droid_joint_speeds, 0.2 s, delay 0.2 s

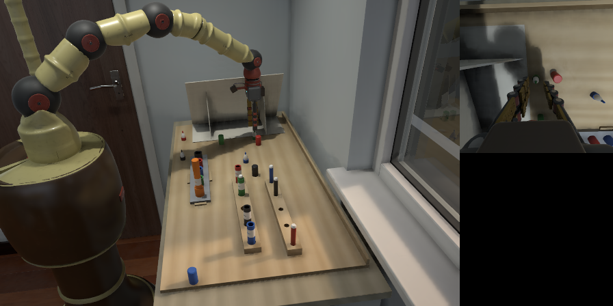R joints -26 53 20 52 0 56 25, 730 335 87, 0 0 -100, 0 -100 0, 34. Torso joints 274. Base. Camera 526 -1025 732, 6 87 -49, 99 -10 -7

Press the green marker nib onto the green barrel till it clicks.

[0.00, 0.03, 0.01, -0.01, 0.00, -0.02, 0.00, 0.77, 0.000, 0.000, 0.000, 0.00]
